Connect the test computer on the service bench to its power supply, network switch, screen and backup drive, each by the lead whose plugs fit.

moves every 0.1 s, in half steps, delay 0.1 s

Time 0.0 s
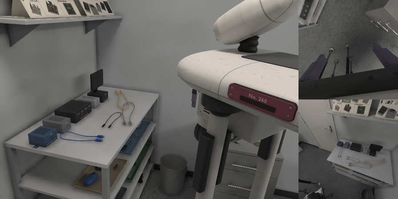C521 R574616537500600500584500554110e637585478

hold
R497500499
R488502499499500503500
R475506498499500507500
R456508495497502512500e494502511
R436510489495502518500e491498515
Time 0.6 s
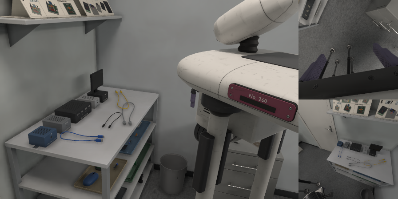C521 R572616536498600500584502554110e637585479

R418512484492504521500e488500518
R402514476490506526500e485506524
R387510467485508531500e482506528
R373504456481508535500e479506531
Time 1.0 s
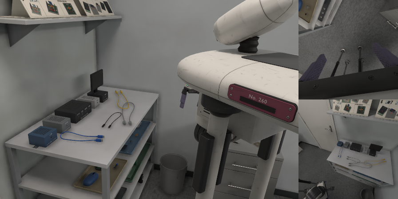C521 R556619533483598495585517550110e634585483

R361502444472512536500e475508537
R354494432464516538500e470510542
R350484418456518539500e468512541
R348474405448522536500e464514542
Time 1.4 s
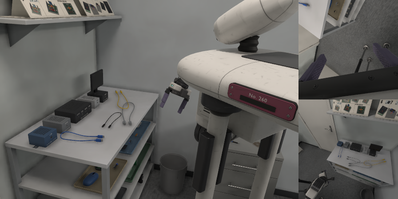C521 R528619522459589480581546537110e629586490

R351462396438524532500e459514547
R355450391427526528500e456514548
R363442390416528522500e450514546
R373436392407530513500
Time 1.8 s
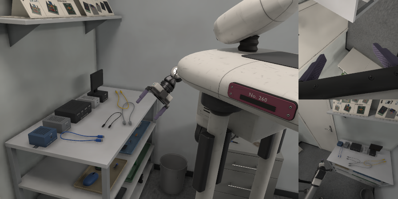C521 R498612502436563456571571499110e620588500

R382434397400532503500e442518546
R391436408394532493500
R399446420388530480500e434514543
R404464431384530471500
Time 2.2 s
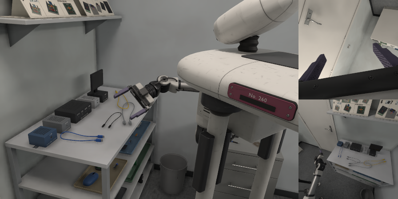C521 R473599481423525442562550440110e608591509

R410484441384530460500
R418506449385530448500
R422532454388530440500
R428556456396532434500
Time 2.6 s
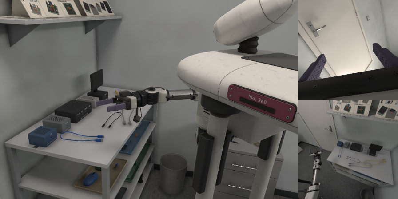C521 R454595468414502449548471417110e593594517

R435576457406534430500e406506524
R443588455417534427500e400502521
R454594455432534425500e393498515
R462594454445534426500
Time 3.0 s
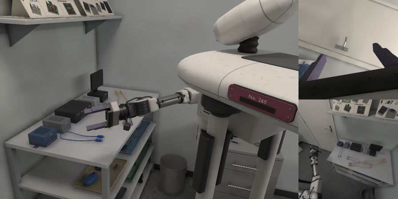C521 R440609459408516465502411454110e574595523

R471586449459534428500e380486501
R483576446470532432500e377486489
R498562442480528435500e383480482
R513550440488524438500e388478475
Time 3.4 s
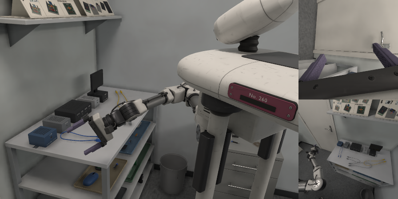C521 R434627449418552476449415490110e550594523

R526542436493520440500e395480470
R538534437496518443500e401482465
R547526439502514446500e409482462
R555516442504510450500e419484460
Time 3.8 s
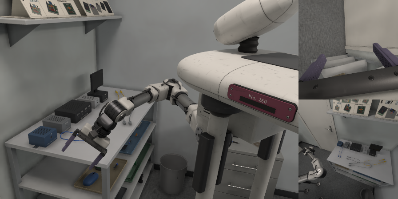C521 R439636436444581482418444506110e528590517

R558510448508508455500e427488460
R558502454510506458500
R556496460510502463500e443488460
R554490465510500467500e449494464
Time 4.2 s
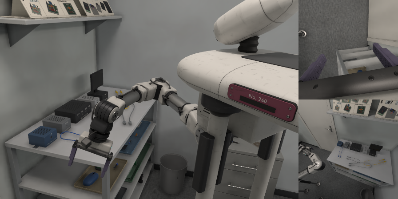C521 R451639425472595489404473510110e513587509

R549490472509500472500
R540490478509500476500e465492470
R534490483509500481500
R525490487507498486500e478498479
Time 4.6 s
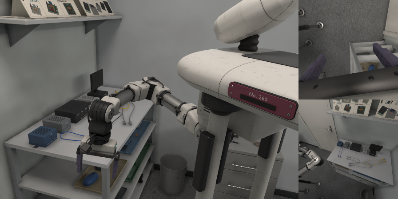C521 R461636419492600496401493509110e504585502

R516492493505498491500
R509498496
R504500498502500499500
hold
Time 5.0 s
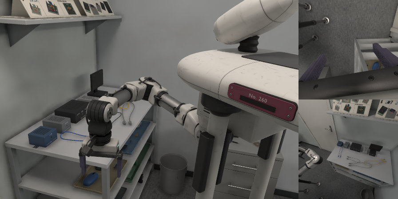C521 R465635417500600500400500508110e501584500

hold
hold
B500500498
B500500488
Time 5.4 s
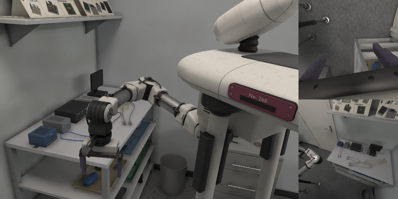C521 R465635417500600500400500508110e501584499

B500500471
B500500454
B500500442
B500500436
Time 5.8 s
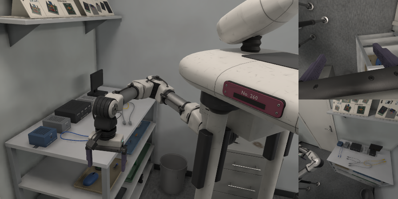C521 R469635428500600500401500517110e509584506

B500500436
B500500444
B500500457
B500500475
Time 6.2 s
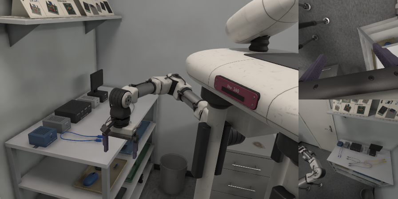C521 R478635449500600500406500534110e533584518

B501500491
B506500500
B514500502
B523499501
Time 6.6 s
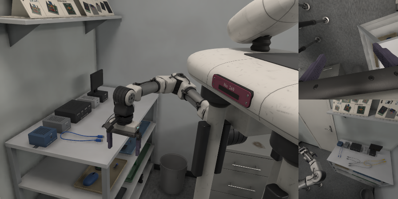C521 R480635453500600500407499536110e538584522

B532499501
B539499500
B546499500
B552498501
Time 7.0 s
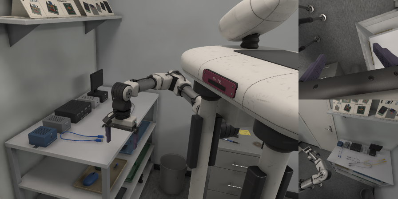C521 R476635466500600500407500536110e535584533

B558498501
B563498501
B567498501
B570498502
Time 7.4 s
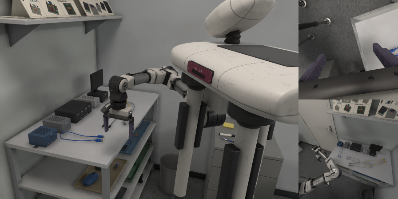C521 R470635490500600500407500536110e529584556

B573498502
B575498501
B575498501
B575498501
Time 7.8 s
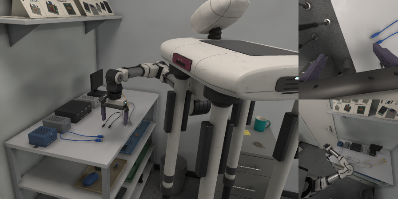C521 R462635519500600500407500536110e521584584

B573498502
B571498501
B568498501
B564498501
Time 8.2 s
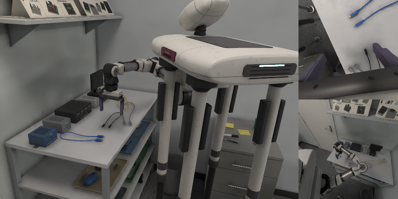C521 R455635548500600500406500535110e513584614

B559498502
B554498501
B548499501
B541499501
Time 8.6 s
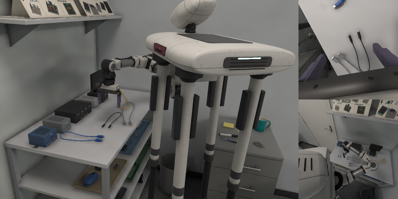C521 R448635571500600500406500535110e506584638

B533499501
B525499500
B517499500
B509500500
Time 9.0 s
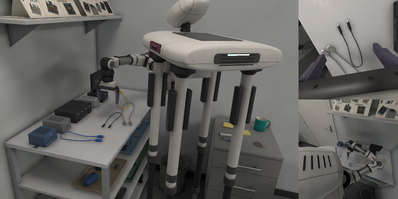C521 R445635583500600500406500535110e502584652

hold
hold
hold
hold
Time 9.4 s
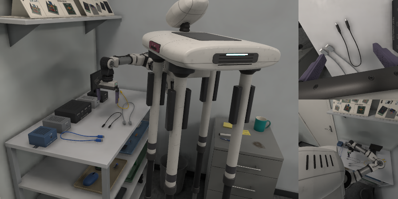C521 R444635584500600500406500535110e501584654

R500502500500500500490
R498512495500498500500
R493526490500496500470
R489546485500494500500
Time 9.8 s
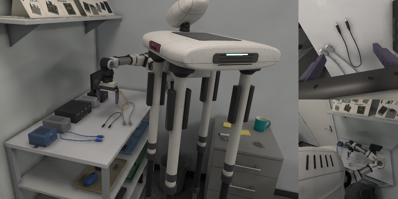C521 R444637583500600500406500534110e501584654

R487560482500492500460
R488566477500490500464
R487566475500490500460e473528488
R486566478500490500473
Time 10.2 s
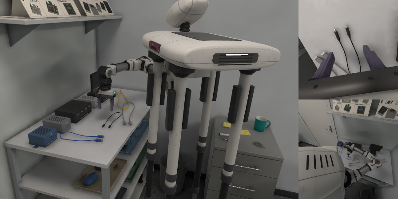C521 R442649579500600500404500528060e496591652

R485564481500492500480
R489550485500494500500
R493532490501496502500
R498514495
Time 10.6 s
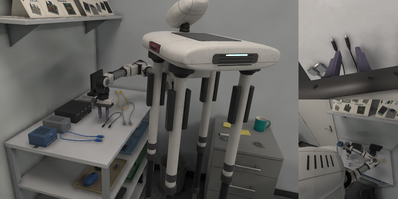C521 R439661576500600500403500523033e491597650

hold
hold
hold
R500506500
R500516500500498500503
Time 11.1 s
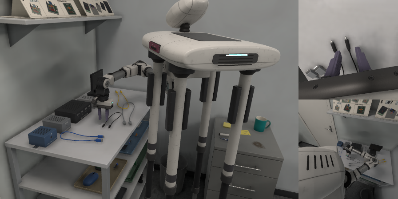C521 R439662575499600501403499523033e490598649

R499526498e497508499
R499532498500498500496
R499536498
R501536497
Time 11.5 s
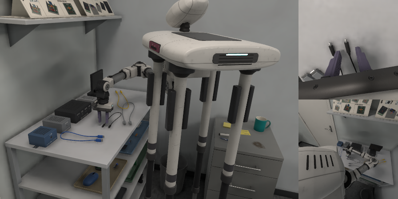C521 R439667575500600501402499521036e490599649

R499528498
R500518500
R500508500
hold
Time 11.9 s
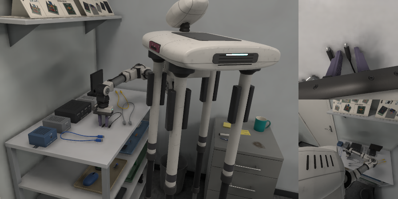C521 R439672575499600501402499521029e489603649

hold
R500502500500500500486
hold
hold
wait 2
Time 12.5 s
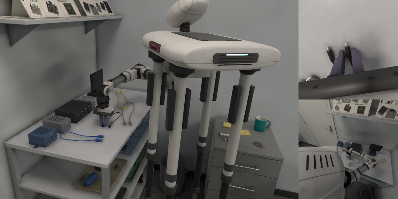C521 R439672575500600501402500521015e489603649

hold
R498502501500500500485
R496502502
hold
hold
